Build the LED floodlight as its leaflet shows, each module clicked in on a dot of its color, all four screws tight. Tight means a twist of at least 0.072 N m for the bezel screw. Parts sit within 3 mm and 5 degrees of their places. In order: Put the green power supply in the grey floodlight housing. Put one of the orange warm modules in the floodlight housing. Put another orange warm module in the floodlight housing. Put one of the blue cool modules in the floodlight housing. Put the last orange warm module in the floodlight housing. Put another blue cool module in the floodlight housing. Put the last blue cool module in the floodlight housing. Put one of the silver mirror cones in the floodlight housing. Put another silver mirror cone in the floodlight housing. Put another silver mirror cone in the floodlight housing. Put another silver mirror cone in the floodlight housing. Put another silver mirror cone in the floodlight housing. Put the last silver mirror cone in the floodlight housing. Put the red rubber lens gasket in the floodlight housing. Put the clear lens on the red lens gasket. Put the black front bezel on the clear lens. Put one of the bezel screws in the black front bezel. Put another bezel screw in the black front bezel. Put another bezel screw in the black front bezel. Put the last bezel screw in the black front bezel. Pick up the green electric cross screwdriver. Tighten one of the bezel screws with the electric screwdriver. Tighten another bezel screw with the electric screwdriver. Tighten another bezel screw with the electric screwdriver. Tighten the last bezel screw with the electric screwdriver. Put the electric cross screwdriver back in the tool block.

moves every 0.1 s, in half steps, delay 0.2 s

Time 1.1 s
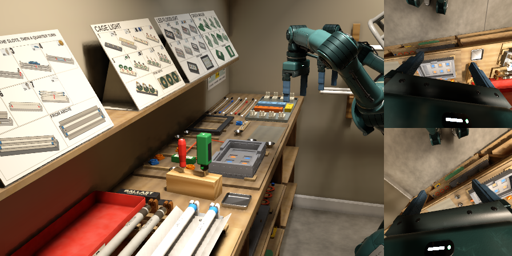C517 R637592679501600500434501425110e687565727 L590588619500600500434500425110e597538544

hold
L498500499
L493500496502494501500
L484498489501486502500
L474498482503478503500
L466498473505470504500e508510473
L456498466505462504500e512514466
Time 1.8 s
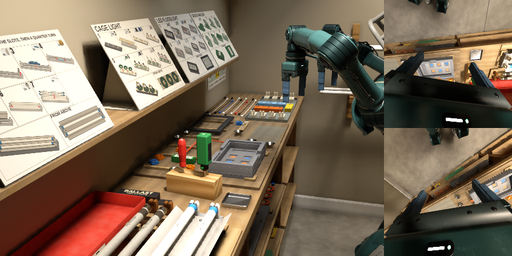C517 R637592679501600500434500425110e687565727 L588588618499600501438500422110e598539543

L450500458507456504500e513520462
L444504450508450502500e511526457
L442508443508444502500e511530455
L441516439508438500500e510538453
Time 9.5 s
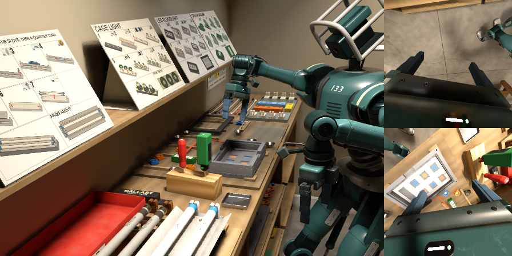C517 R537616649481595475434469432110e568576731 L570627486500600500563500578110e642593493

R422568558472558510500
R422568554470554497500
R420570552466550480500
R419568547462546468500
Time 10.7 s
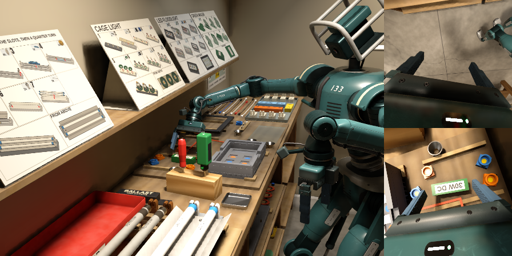C517 R490656677473580446410498543110e574601738 L570627486500600500563500578110e642593493

R501498498
hold
hold
hold
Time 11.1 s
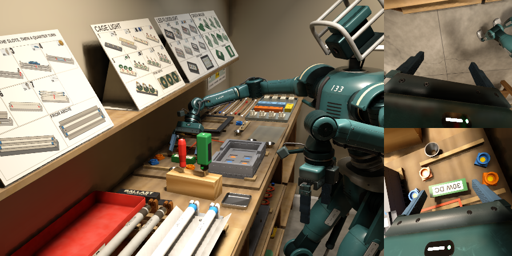C517 R489657677473579445411500545110e573602737 L570627486500600500563500578110e642593493

R500510494
R500520487502498501500
R501528490
R501528496500500500460
R500516500500500500460
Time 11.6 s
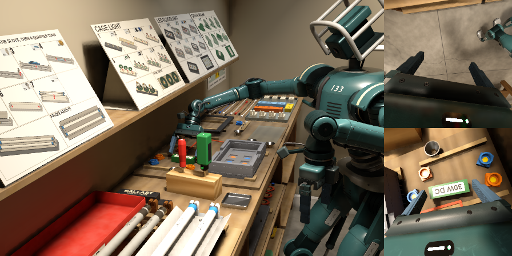C517 R489660676473579445410500544110e572603736 L570627486500600500563500578110e642593493

R500504500500500500460
R500500500500500500490
R500498500500500500490
R502484501500500500490
R510468501
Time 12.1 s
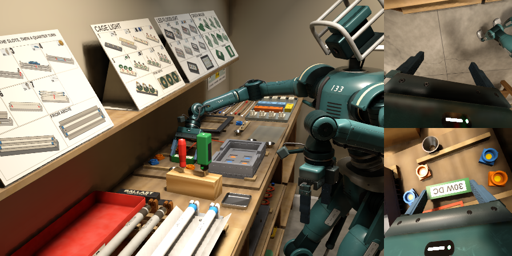C517 R489663675473579445410500544100e572604736 L570627486500600500563500578110e642593493

R536450506
R563440512500498500500
R588438520500494500500
R606440521498494499500
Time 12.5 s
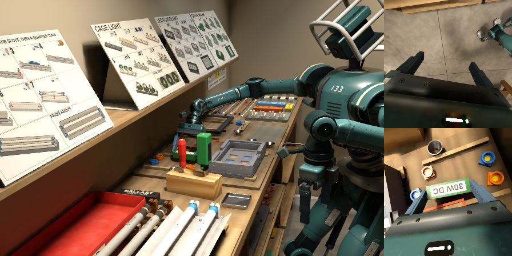C517 R493657676473579445410500544099e575601739 L570627486500600500563500578110e642593493

R618456522498494499500
R624472524498492499500
R628488525499492498500
R628500525501492498500
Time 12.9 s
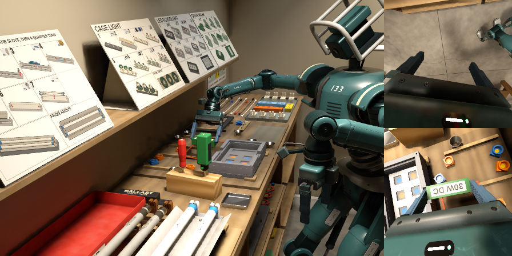C517 R515645681474579444409499541099e592595752 L570627486500600500563500578110e642593493

R622506524
R610512522499494498500e603476518
R580528517499494498500e571488506
R549544510
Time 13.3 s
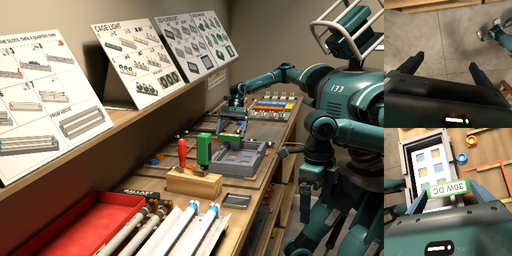C517 R542644687477579443407499537099e616589761 L570627486500600500563500578110e642593493

R524548505
R508540502
R502522501
R500508500
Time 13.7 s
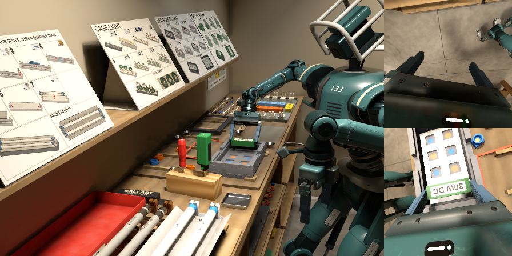C517 R554652689479579442406500535099e626587761 L570627486500600500563500578110e642593493

R500500500
hold
hold
R499504496500498500500
R500510494
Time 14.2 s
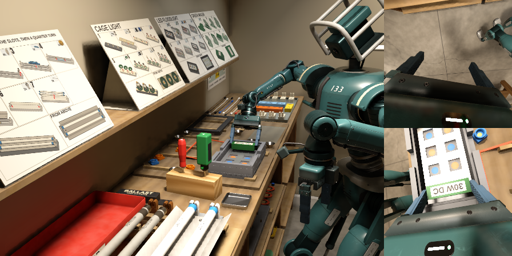C517 R554655689479579442406501535099e625587761 L570627486500600500563500578110e642593493

R500514494
R501512498
R500512500
R500512500
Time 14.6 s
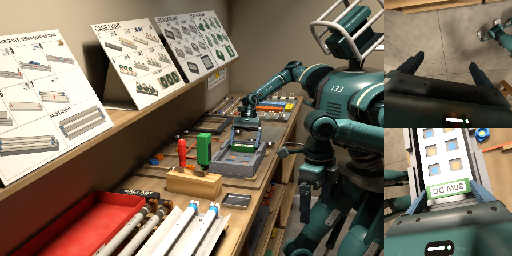C517 R554657688480579442406501534099e624588761 L570627486500600500563500578110e642593493

hold
hold
R500500500500500500500
hold
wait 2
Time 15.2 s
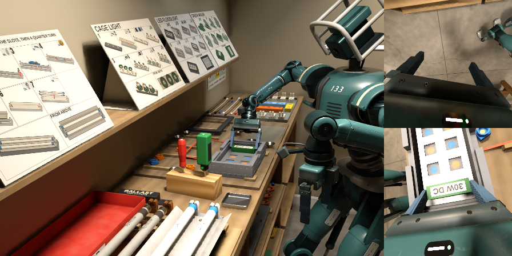C517 R554658688479579442406500534099e623588761 L571627486500600500563500578110e642593493

R500500500500500500514
R500500500500500500508
hold
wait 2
R500494500
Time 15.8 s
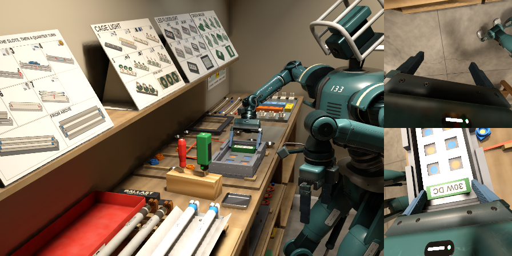C517 R554658688479579442406500534107e623588761 L570627486500600500563500578110e642593493

R502488501
R499480502501500498500
R493474502
R471472506498502491500
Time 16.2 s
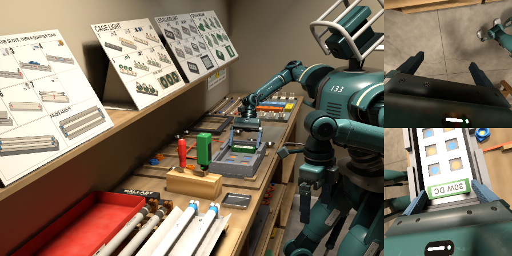C517 R554656688479579442406500534107e624588761 L570627486500600500563500578110e642593493

R447468509499504483500
R412466522501506490500
R372468537505508506460
R356480549512508529460
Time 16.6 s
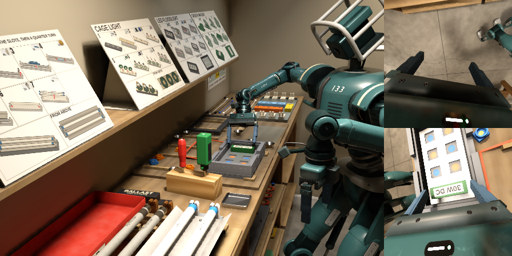C517 R550652689490581442407514534101e619589761 L571627486500600500563500577110e642593493

R342496554521506550460
R332506561521508556500
R501512498499500496497
hold
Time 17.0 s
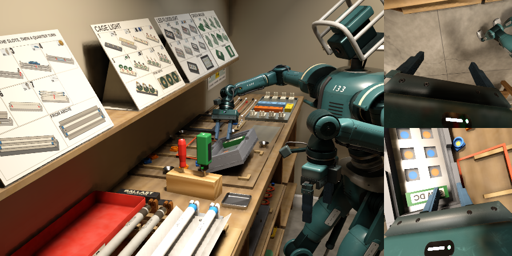C517 R530648697481583447408503538043e607592758 L571627486500600500563500578110e642593493

hold
hold
hold
hold
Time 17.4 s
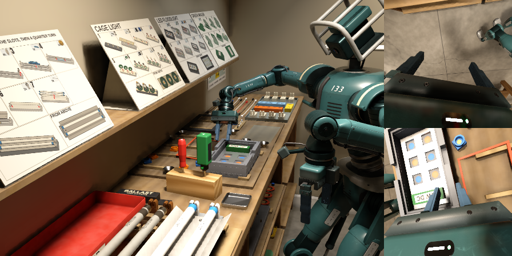C517 R532651695485583447407507537038e606592758 L571627486500600500563500578110e642593493

R500498500
hold
hold
hold
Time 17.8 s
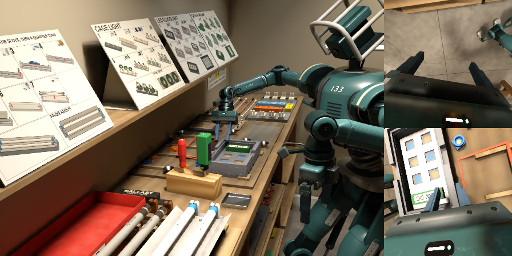C517 R532651695485583447407507537038e606592758 L571627486500600500563500578110e642593493

hold
hold
hold
hold
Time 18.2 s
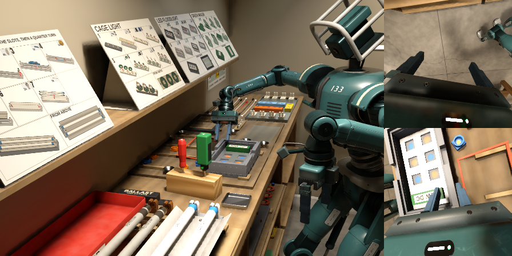C517 R532651695485583447407507537038e606592758 L570627486500600500563500578110e642593493

hold
hold
R499488502500500500462
R498478508502498501500
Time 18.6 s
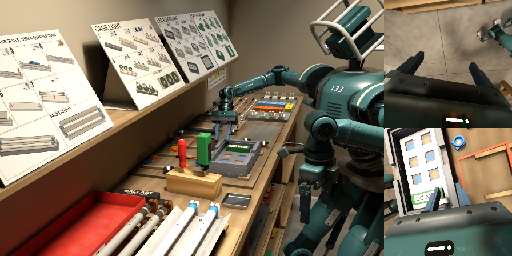C517 R531651695485583447407507537038e606592758 L570627486500600500563500578110e642593493

R491482522503498503500
R484494539505498504500
R480498546507496504500
R481502544507496504500
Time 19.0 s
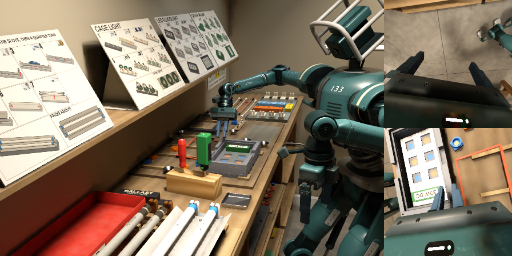C517 R530648699484584448407505536014e607592758 L571627486500600500563500578110e642593493

R485508535505498504500
R491518524503498503500
R494526513
R499530504
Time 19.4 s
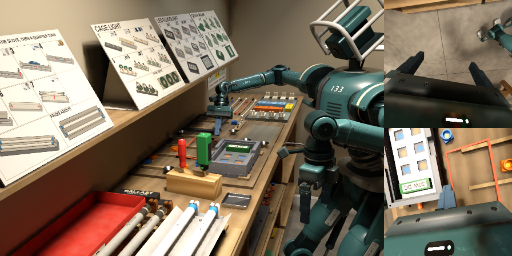C517 R526649707483586451406500534000e607592758 L570627486500600500563500578110e642593493

R500528500
R500524500
R500514500
hold
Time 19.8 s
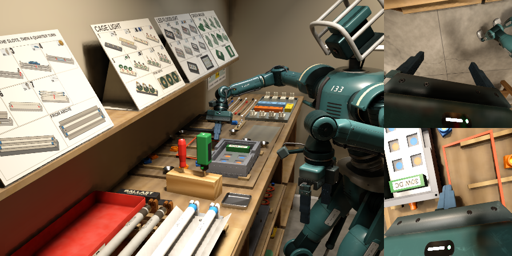C517 R526655708483586452406500533000e606593758 L571627486500600500563500578110e642593493

hold
R500500500
hold
R502500499
R507500496
R511500497
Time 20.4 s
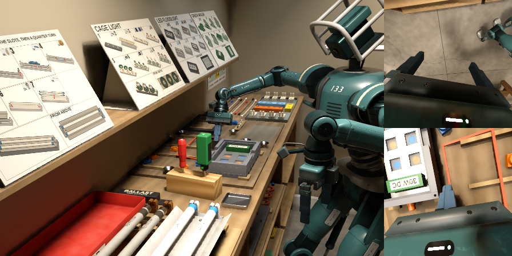C517 R526656708482586452406500534000e606593758 L570627486500600500563500578110e642593493

R511500497
R509500497
R509500497
R509500497
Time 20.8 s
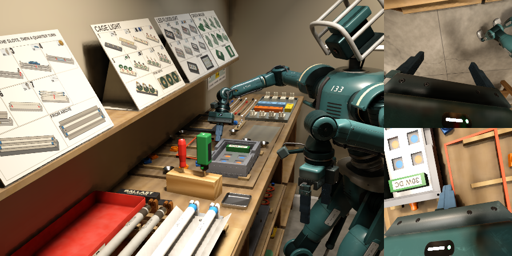C517 R528656708482586452406500534000e607593759 L571627486500600500563500578110e642593493

R509500497
R514502496
R517502492
R519502491
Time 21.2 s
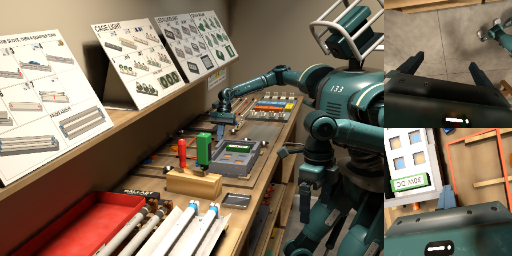C517 R529656707482586452406499534000e609592759 L570627486500600500563500578110e642593493

R524502488
R529502488
R531502486
R526502489 L502498499
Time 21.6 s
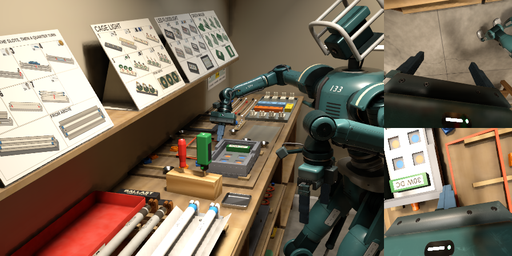C517 R529656707480586452406497535000e610592759 L570627486500600500563500578110e642593493

R524502490
R526502489499498496500
R531502486
R534502485
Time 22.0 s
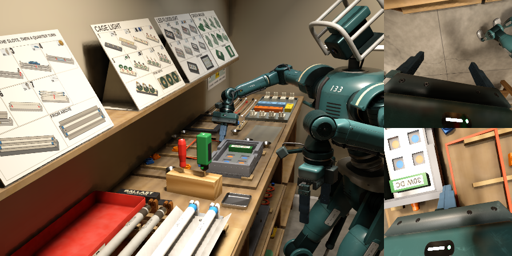C517 R532656706480586452406497535000e612591760 L570627486500600500563500578110e642593493

R527502487
R519502491
hold
hold
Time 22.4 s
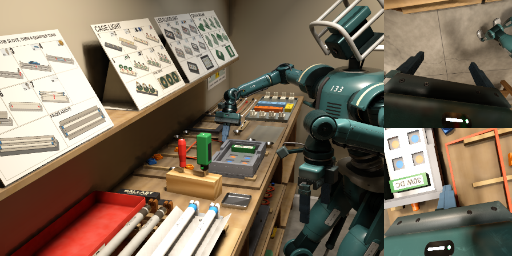C517 R535656705480586452406497535000e613590760 L570627486500600500563500578110e642593493

hold
hold
hold
hold
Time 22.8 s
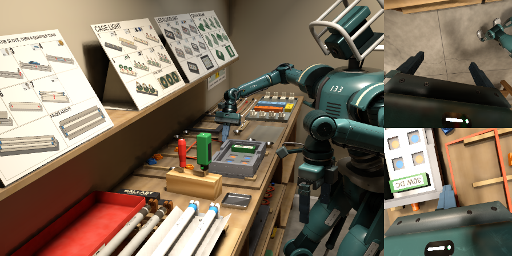C517 R535656705480586452406497535000e614590760 L570627486500600500563500578110e642593493

hold
hold
hold
hold
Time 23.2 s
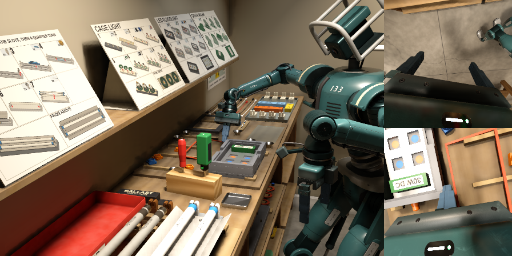C517 R535656705480586452406497535000e614590760 L570627486500600500563500578110e642593493

hold
hold
hold
hold
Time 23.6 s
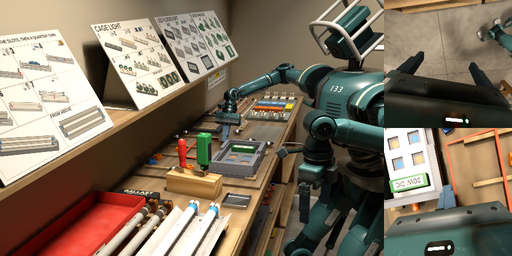C517 R535656705480586452406497535000e614590760 L570627486500600500563500578110e642593493

hold
hold
hold
hold
